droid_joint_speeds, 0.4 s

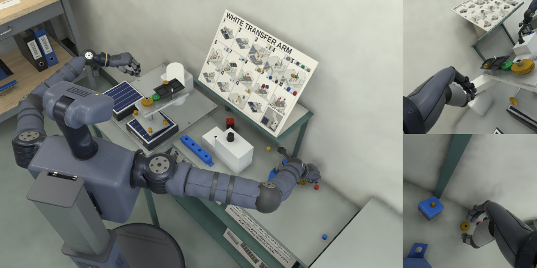R joints 93 94 -126 78 59 -30 60, 385 -725 767, 0 0 -100, 65 -76 0, 35, tips 15 22 124, 24 72 125, 6 72 125, -10 40 66, -22 39 59. L joints 67 37 -58 76 115 -49 -50, 653 82 988, 20 -48 -85, -31 79 -52, 0, tips 13 -40 124, 24 -49 124, 7 -50 125, -10 -41 61, -22 -40 55. Torso joints 639. Base. Camera -496 -497 2101, 61 15 -78, 22 -98 -2

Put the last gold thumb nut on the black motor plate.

[-0.05, -0.06, -0.06, -0.04, -0.04, 0.08, 0.12, 0.73, 0.001, 0.008, -0.001, 0.000, -0.012, 0.001, 0.000, -0.014, 0.000, 0.000, 0.000, 0.000, 0.000, 0.000, 0.000, 0.00, 0.00, 0.00, 0.01, 0.00, 0.00, 0.00, 1.00, 0.000, 0.000, 0.000, 0.000, 0.000, 0.000, 0.000, 0.000, 0.000, 0.000, 0.000, 0.000, 0.000, 0.000, 0.000, 0.000, 0.000, 0.000, 0.000]
